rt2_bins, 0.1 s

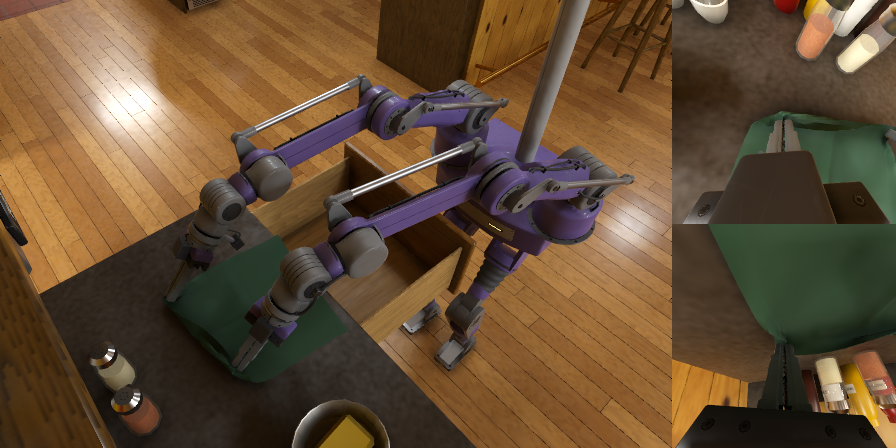R 837 -197 284, 66 -1 -75, 21 96 17, 2. L 808 24 289, 60 -11 -79, 24 -92 30, 2. Camera 919 422 1149, -42 -49 -77, -77 64 1

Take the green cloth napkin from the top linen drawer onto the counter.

0 128 128 128 128 128 128 255 128 128 128 128 128 128 255
